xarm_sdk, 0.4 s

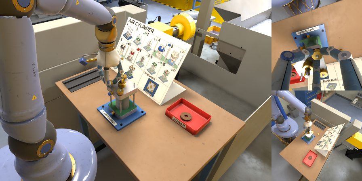R 402 99 162, 0 -1 -100, 78 62 0, 19, tips 0 -17 145, 17 8 145, -16 8 145. Base. Camera 1 -407 646, 57 52 -64, 69 -72 3
arm.set_servo_cartesian([401.5, 99.0, 161.9, -179.7, 0.2, 128.6])
arm.set_gripper_position(116)
arm.move_thumb(0.0, -16.9, 144.5)
arm.move_index(16.6, 8.0, 145.0)
arm.move_middle(-15.6, 8.3, 145.3)
base.move(0.0, 0.0, 0.0)

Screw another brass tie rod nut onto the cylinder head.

arm.set_servo_cartesian([402.4, 98.5, 165.1, -179.8, 0.2, 128.7])
arm.set_gripper_position(35)
arm.move_thumb(0.0, -13.8, 143.3)
arm.move_index(10.8, 6.1, 143.0)
arm.move_middle(-9.7, 5.4, 143.2)
